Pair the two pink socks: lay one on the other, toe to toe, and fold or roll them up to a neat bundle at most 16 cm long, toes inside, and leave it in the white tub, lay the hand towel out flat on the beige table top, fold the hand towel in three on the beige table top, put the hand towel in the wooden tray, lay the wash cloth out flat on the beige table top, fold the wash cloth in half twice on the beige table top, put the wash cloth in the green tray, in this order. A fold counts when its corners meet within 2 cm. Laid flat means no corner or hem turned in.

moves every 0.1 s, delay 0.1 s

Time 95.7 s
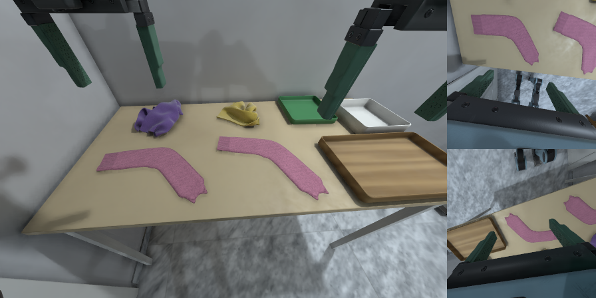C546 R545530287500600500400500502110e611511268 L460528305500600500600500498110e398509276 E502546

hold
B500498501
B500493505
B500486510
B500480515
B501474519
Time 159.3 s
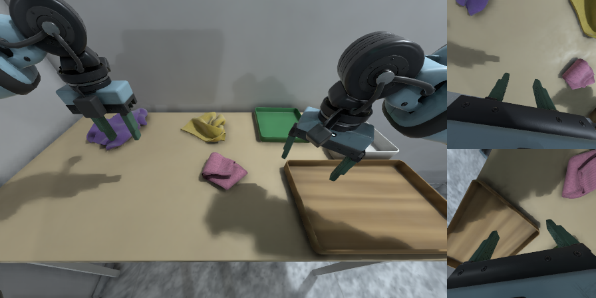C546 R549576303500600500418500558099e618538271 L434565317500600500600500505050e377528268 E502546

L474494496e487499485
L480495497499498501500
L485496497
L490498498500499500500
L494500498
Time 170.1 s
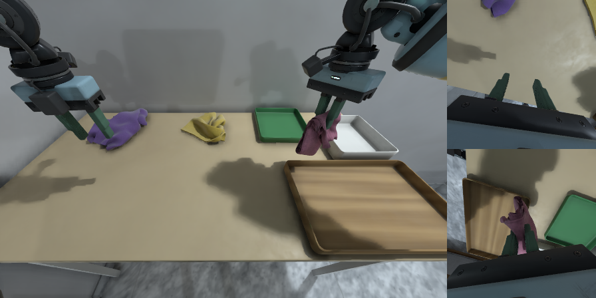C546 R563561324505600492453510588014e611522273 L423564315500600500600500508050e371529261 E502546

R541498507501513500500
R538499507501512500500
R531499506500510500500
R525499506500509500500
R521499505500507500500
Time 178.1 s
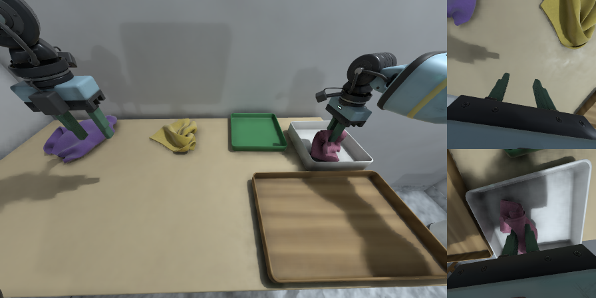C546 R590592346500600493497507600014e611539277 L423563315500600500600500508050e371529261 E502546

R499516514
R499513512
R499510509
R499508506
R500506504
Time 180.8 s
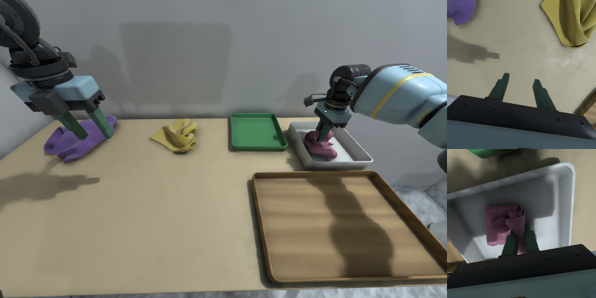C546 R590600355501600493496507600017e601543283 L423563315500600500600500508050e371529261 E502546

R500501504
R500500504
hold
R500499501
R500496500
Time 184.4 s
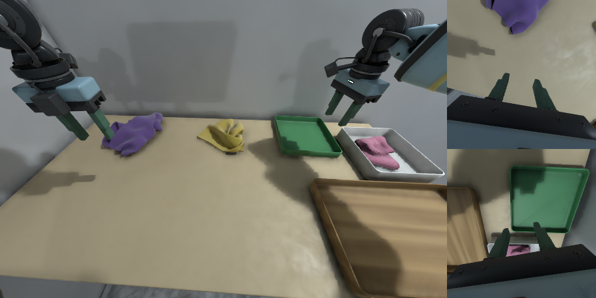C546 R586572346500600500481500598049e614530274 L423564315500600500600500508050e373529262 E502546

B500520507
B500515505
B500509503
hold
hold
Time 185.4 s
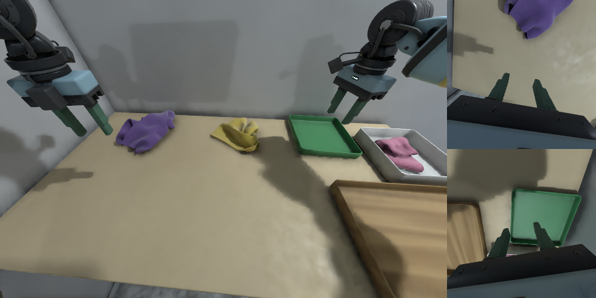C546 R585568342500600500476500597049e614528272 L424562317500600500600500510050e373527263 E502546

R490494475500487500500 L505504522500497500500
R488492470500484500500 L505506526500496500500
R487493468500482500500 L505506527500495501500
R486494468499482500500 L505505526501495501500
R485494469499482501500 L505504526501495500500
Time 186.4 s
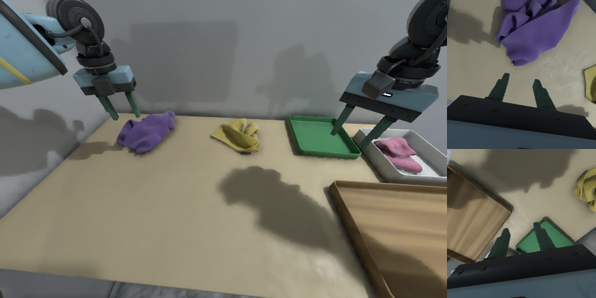C546 R570562309500600501422500563049e626527260 L427569345500600500596500529050e390529279 E502546

R486491468499483501500 L493508521501493500500
R486492469499483500500e503494494 L492509520500493500500
R488493474499485500500 L493509517500493500500
R491495479499489500500 L494507514501495500500
R494497486499493500500 L496505509501496501500
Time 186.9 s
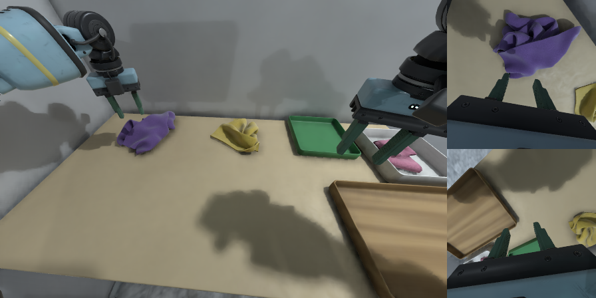C546 R564558295500600500408500540049e628525257 L423573354500600500592500540050e395531283 E502546

R496498492500495501500 L497504505
L498502502500499500500
R500500499
hold
hold
hold
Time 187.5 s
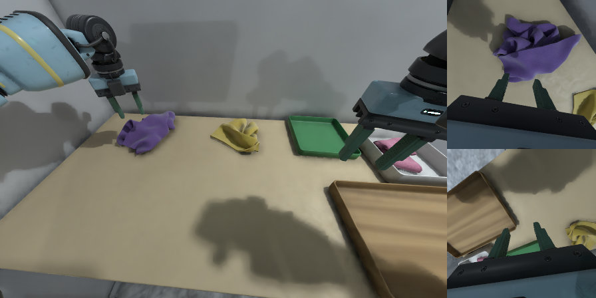C546 R563558292500600500406500534049e628525257 L422575356500600500591500542050e397531284 E502546

hold
R499500500
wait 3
L498500499500499500500
L496501498500496500500
L494503497501493500500
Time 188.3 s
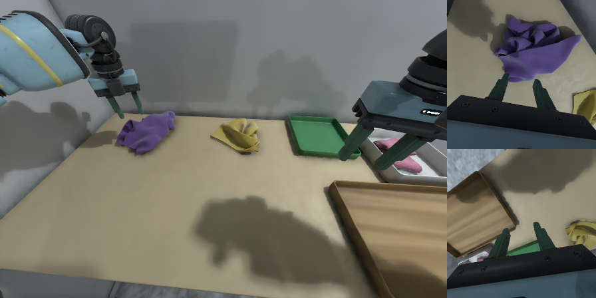C546 R562558292499600500406500534049e628525257 L421575355500600500589500545050e396531283 E502546

L491504497501490499500
L489505495501487499500
L487507494501485499495
L487509493501483499500
L487511494502482499500
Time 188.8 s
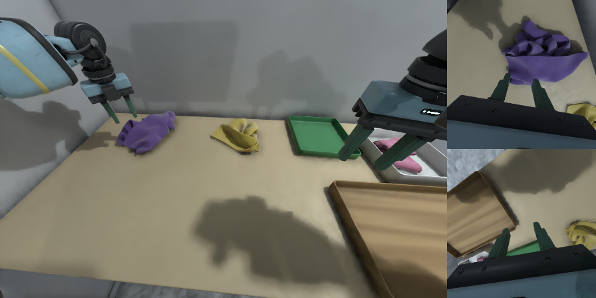C546 R562558292499600500406499534049e628525257 L416577353501600502577498563045e391533280 E502546

L487513495502483499500
L488514495501484499496
R500500501 L490515497501485498500e490503493
L491515498501486498500
L494516499501487499500
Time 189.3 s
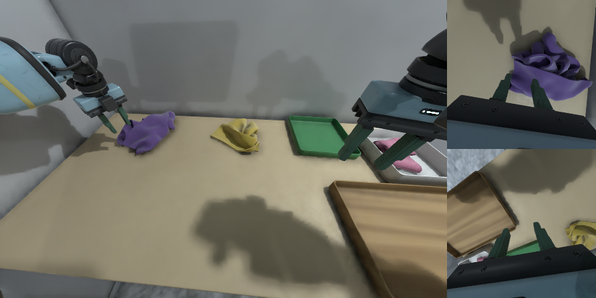C546 R562558292499600500406499534049e628525257 L409586351502600506552494585041e383536275 E502546

L497518501501487499500
L498521501501488499500
L498524500501490499500
L498523499501494499500
L499519499
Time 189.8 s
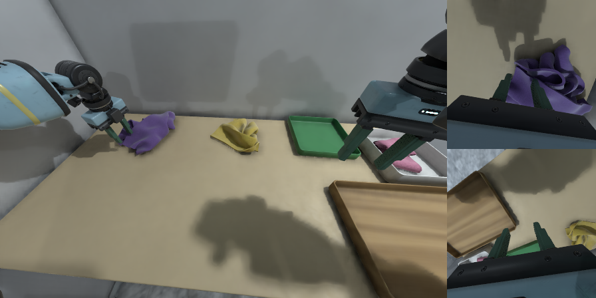C546 R562558292500600500406500534049e628525257 L408597351503600508534492594041e381541274 E502546

L500516499
L500513500
L500510500
L501507500
L501505500
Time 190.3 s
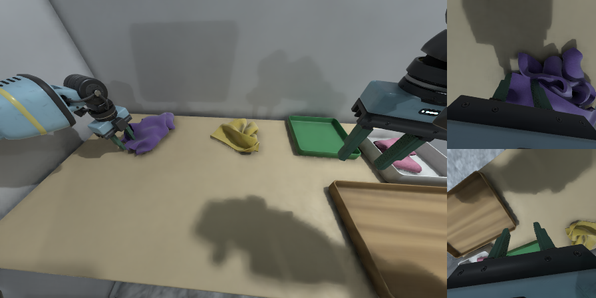C546 R562558292500600500406500534049e628525257 L408603351503600509534491594041e380544274 E502546

L500505500
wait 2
L501504501499500500493
L501503502499500500490
L502503503499500500490
L501503502499500500490
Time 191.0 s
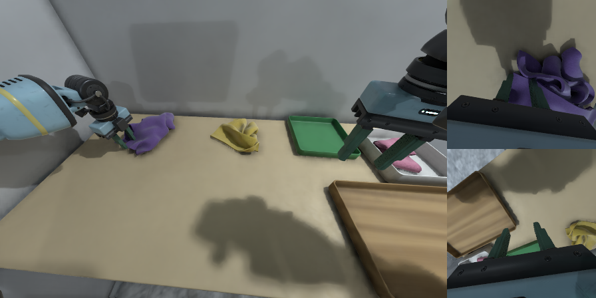C546 R562558292499600500406499534049e628525257 L408603351503600509534490594031e380544274 E502546

L501502502499500500490
L501502501498500501495
L501501502
L501501503499500500493
L501500503
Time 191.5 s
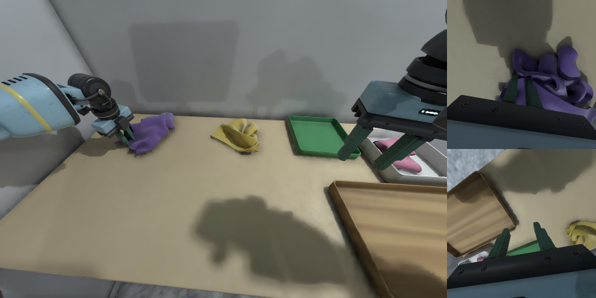C546 R562558292500600500406500534049e628525257 L409603353502600508534491594010e383544276 E502546

L501500503500500500497
L501499503
L500498503500500500495
hold
L501499502
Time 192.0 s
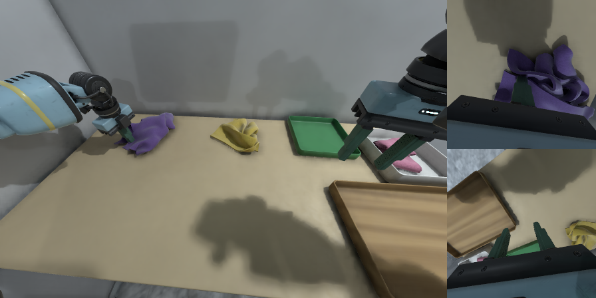C546 R562558292500600500406500534049e628525257 L409602354503600508534491594000e384544276 E502546

L501500501
hold
hold
L500500500500501500500
L500499499500502500500
L500497499499503500500
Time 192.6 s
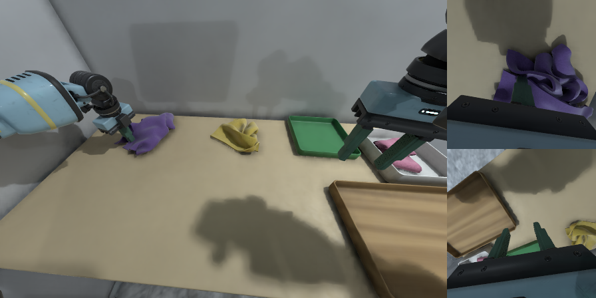C546 R562558292500600500406500534049e628525257 L410602355503600508534491594000e384544277 E502546

L501496499499505501514
L501495498500506501507
L500494498500508501500
L499492499499510501500
L500492499499511501506
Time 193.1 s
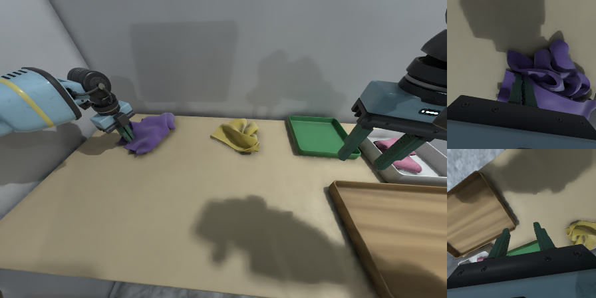C546 R562558292500600500406500534049e628525257 L410600354502600507544492590004e384543277 E502546

R500500500 L500492499499513501500
L500493498500514501504
L500495498500514501500
L500497497499515501503
L501499497499516501500
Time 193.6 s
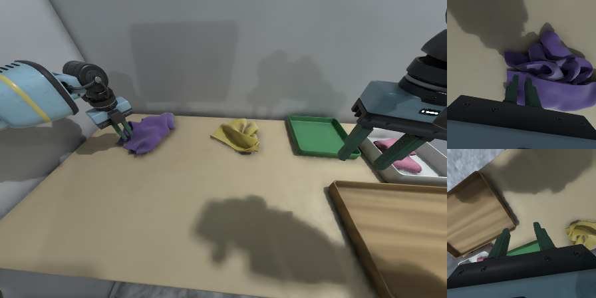C546 R562558292500600500406500534049e628525257 L410596353502600506567495574017e384541277 E502546

L501500498499516501504
L501501498499516501500
L501501497499516501503
L501502496499517501500e499497499
L500502496499517501504
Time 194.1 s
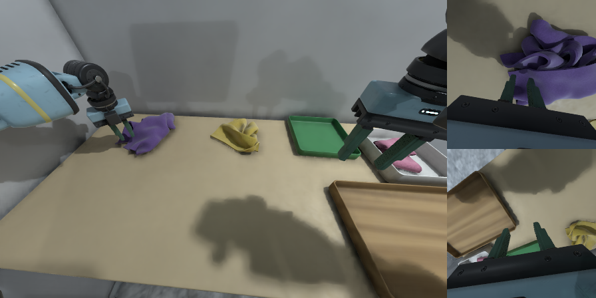C546 R562558292500600500406500534049e628525257 L410596351501600504585497553024e384542277 E502546

L500502496499517501500
L499502497499517501503
L499503497499516501500
L500503496499515501503
L500503497499515500500
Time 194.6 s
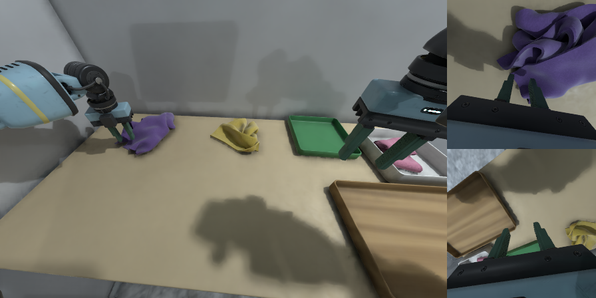C546 R562557292500600500406500534049e628525257 L410597349500600502597499523031e383541276 E502546

L500503498499514500504
L499503498500512500500
L500503499500511500500
L499504499500509501500
L500505500500508501500
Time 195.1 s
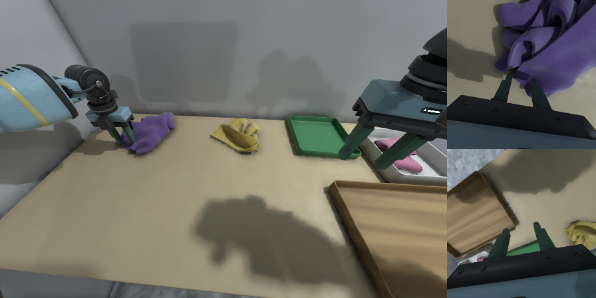C546 R562557292500600500406500534049e628525257 L410598348500600501600500498038e383542275 E502546

L500507500500507500500
L500509500500506500500
L499509500500504500500
L500509501500503500500
L500507501500503500500
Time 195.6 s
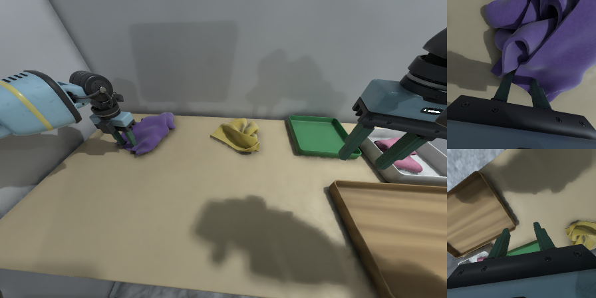C546 R562557292500600500406500534049e628525257 L410602348500600501599500486038e383544276 E502546

L500506500
hold
L500506499
L500506499499501501500
hold
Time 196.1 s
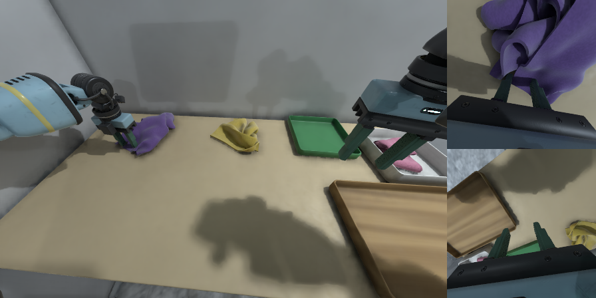C546 R562557292499600500406499534049e628525257 L410603348500600501599500483038e383544276 E502546

hold
hold
L500506499499500501494
hold
L500506499499499501495
L501506499
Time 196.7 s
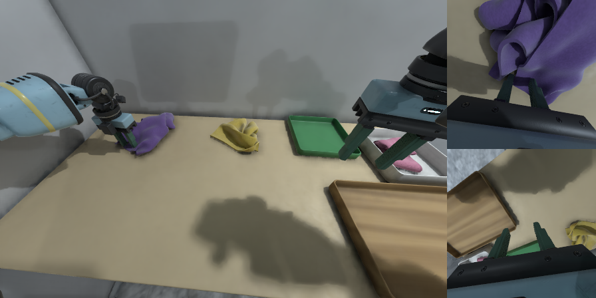C546 R562557292499600500406499534049e627525257 L410603348501600501598499482028e383544276 E502546

L502505499500500501495
L503505498
L502505498499500501496
L503505499
L502505499499500501495
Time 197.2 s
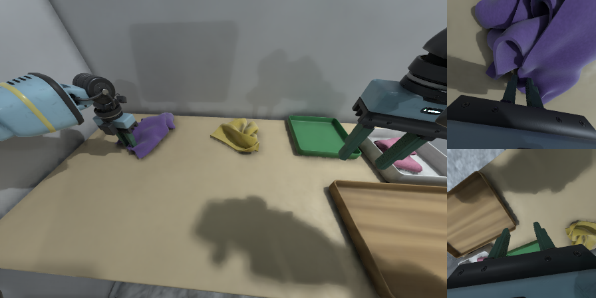C546 R562557292499600500406499534049e628525257 L412603348501600501598500483019e383544276 E502546

L503505499
L502505499499500501495
L503505498
L503505498499500500497
L503504499
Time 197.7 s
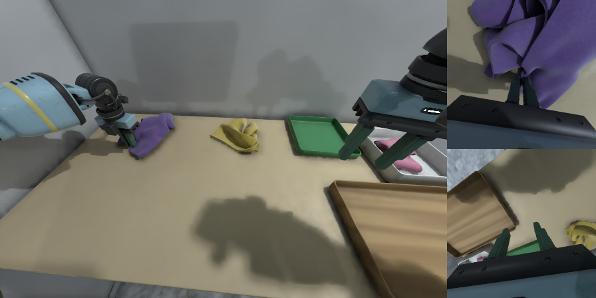C546 R562557292500600500406500534049e628525257 L413603348500600501598500482004e383544276 E502546

L503504499
L503504499
hold
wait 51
L500502500500499500500
L501500500
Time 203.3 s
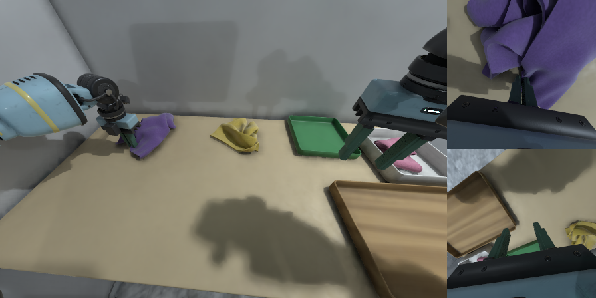C546 R562557292500600500406500534049e628525257 L414603348500600500598500482005e384544277 E502546

L501497500
L501493500
L502488500500498499500
L502484499
L502481498500498499500
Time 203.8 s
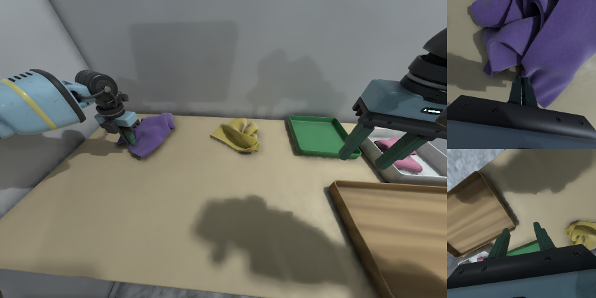C546 R562557292500600500406500534049e628525257 L414600347500600500599500484004e384543276 E502546

L504479498499497498500e500489499
L506476499499496498500
L507473499499496498500
L507468498500496497500
L508465496500495496500
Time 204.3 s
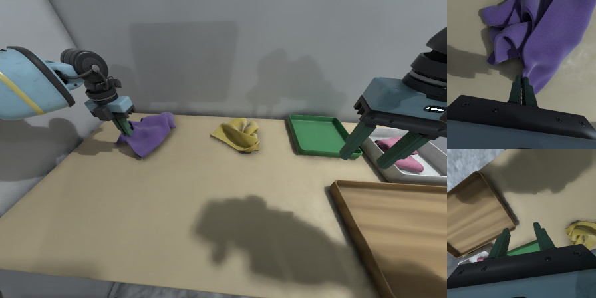C546 R562556292500600500406500534049e628525257 L417587346504600500599496490004e384537276 E502546

L511463494500494495500
L515462493500493494500
L517461493500493493500
L518461493500493492500e502484498
L519460493500492491500
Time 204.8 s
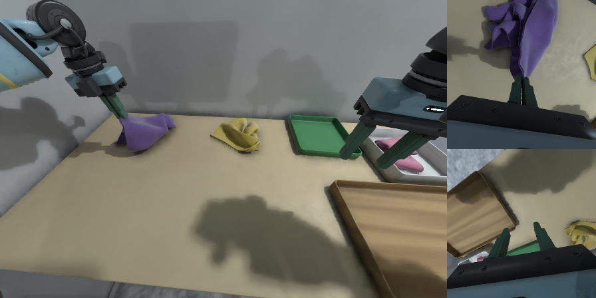C546 R562557292500600500406500534049e628525257 L424567343514599501599486501004e384530275 E502546

L518463493500492492500
L511477496500495495500
hold
hold
hold
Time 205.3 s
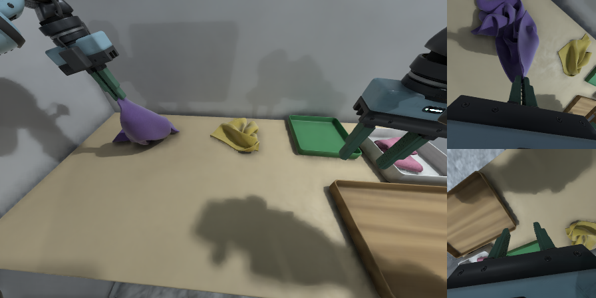C546 R562557292500600500406500534049e627525257 L431552341524597504596476512004e385525274 E502546

L500500500
hold
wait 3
L510484496501497496500
L520468492501494492500
L523460489501493491500
